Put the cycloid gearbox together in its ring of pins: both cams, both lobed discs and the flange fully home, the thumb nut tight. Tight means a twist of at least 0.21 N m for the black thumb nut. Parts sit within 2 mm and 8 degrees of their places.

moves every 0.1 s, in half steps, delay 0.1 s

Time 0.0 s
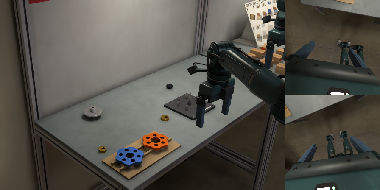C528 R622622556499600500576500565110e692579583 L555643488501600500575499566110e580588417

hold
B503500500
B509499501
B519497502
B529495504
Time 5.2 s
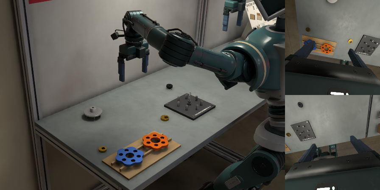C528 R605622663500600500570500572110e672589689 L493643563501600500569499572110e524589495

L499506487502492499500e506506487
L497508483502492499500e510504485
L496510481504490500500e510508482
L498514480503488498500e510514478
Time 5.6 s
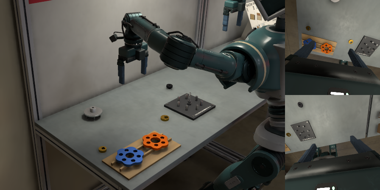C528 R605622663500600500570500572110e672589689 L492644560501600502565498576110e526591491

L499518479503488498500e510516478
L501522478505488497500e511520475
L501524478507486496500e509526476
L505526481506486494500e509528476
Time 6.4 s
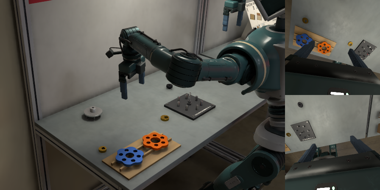C528 R605622663500600500570500572110e672589689 L494655554507599512549486586110e529602482

L521540511508492490500e498546489
L524540521508494490500e492550498
L526540528510496489500e491546501
L530538538510498489500e487544505
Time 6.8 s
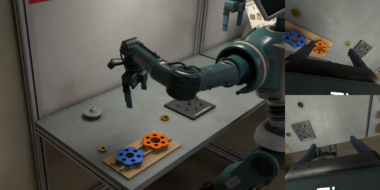C528 R605622663500600500570500572110e672589689 L499663557513597519543477587110e528612481

L533536543508500490500e482542513
L536534548507502491500e481542519
Re500502500 L539530553507506491500e478538522
L540524555505508492500e474532527
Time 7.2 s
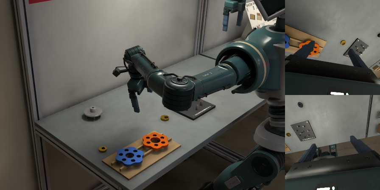C528 R605622663500600500570500572110e672589689 L506670566520595524542469585110e524621484

L543520560504510495500e470524535
L546518557502510496500e471514536
L543514551500512500500e472508538
L541510548498512501500e471500541
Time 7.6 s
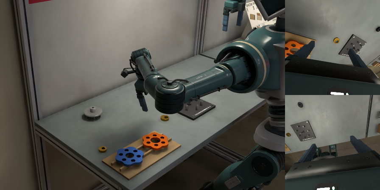C528 R605622663500600500570500572110e672589689 L515674578525594524547466582110e519624492

L540508544497512502500e473494540
L536506537496512505500e475490540
L532506530495512508500e477484539
L528506523495512508500e479474538
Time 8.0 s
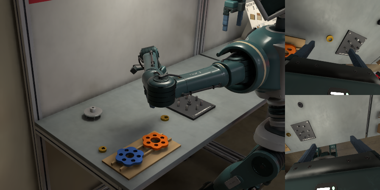C528 R605622663500600500570500572110e672589689 L523676586524595519555470578110e513622501

Re500502500 L522504517493510509500e482470536
L517502513492510510500e486470534
L514502508491508512500e488466531
L508502502491506512500e491464528
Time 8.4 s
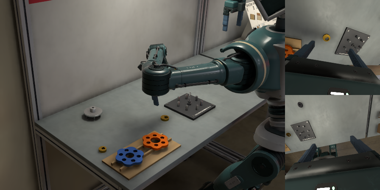C528 R605622663500600500570500572110e672589689 L528677590518598513563479575110e510616508

L504502500493504511500e495464526
L501500497493504511500e497462523
L497500495493504511500e499466517
L496498493492502510500e499472514
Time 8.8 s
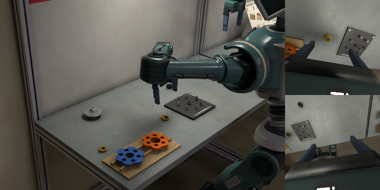C528 R605622663500600500570500572110e672589689 L528677589509599507567489573110e509608513

L495498491493500509500e502472515
L493500492493500509500e501476509
L493500492495500508500e502478508
L494498494497502507500e502484508
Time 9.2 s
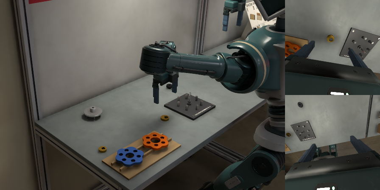C528 R605622663500600500570500572110e672589689 L527677588503600502568497574110e510603515

L495498496498500504500e502486503
L498500497e502490503
L499500498498500501500e500496500
hold
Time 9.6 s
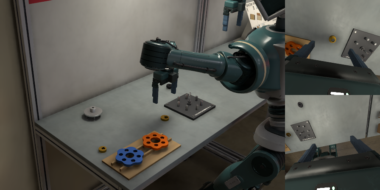C528 R605622663500600500570500572110e672589689 L526677587501600500568499574110e510601516

hold
L500502500500500500460
L502512499500500500460
L502526499500500500460e495518503
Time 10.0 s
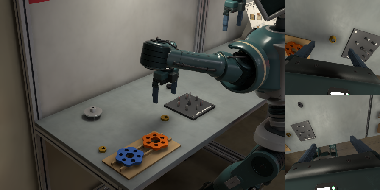C528 R605622663500600500570500572110e672589689 L526678587500600500568500573100e510601516

L503544498500498500460e492530507
L503556498
L503562498
L503560498e493540511
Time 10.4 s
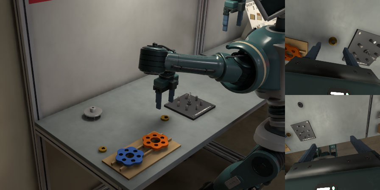C528 R605622663500600500570500572110e672589689 L527688586500600500567500574064e508607518

L503556498500500500500e493540509
Re503494498 L502548496
L502538499
L500532500
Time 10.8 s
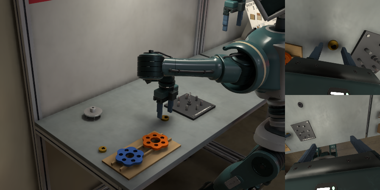C528 R605622663500600500570500572110e672588689 L528699586500600500567500574060e507613520

L500524500
L499514498
L500506500
hold
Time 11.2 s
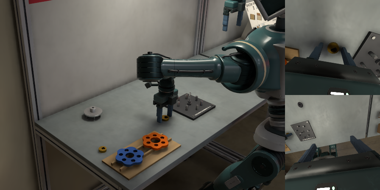C528 R605622663500600500570500572110e672589689 L528702586501600500567500574060e507615521

hold
L500500500500500500460
L500500500500500500460
L500500500500500500460
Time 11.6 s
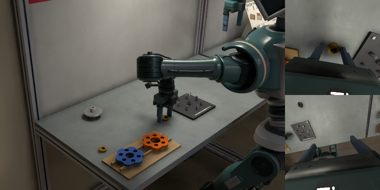C528 R605622663500600500570500572110e672589689 L528702586500600500567500574047e507615521

L500500500500500500460
L500500500500500500462
hold
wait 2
L500488500
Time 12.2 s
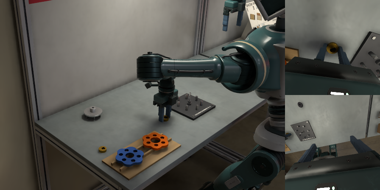C528 R605622663500600500570500572110e672589689 L528702586501600500567500574036e507615521

L500472500
L500454500500502500500
L500442500500508500500
L501434502500530500500
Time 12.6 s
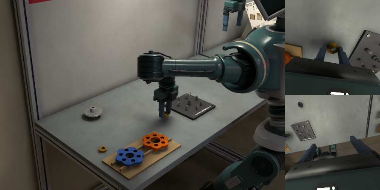C528 R605622663500600500570500572110e672589689 L527694586500600500569500572036e507612518

L505434504498554501500
L512440512498566501500e502472508
L519452519500568500500e501472521
L524468525500568500500
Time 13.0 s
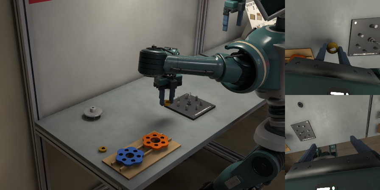C528 R605622663500600500570500572110e672589689 L530681588500600500593500537036e508606518

L529480529500568500500
L530490531500568500500
L531496533500568500500
L531500533500570500500e497490549
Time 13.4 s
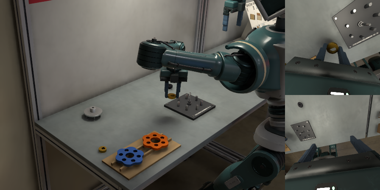C528 R605622663500600500570500572110e672589689 L536679594500600500599500488036e507604527

L531500533500570500500e498488548
L530500531500568500500e500492547
L532500530500568500500e500498547
L533500532500568500500e501498548
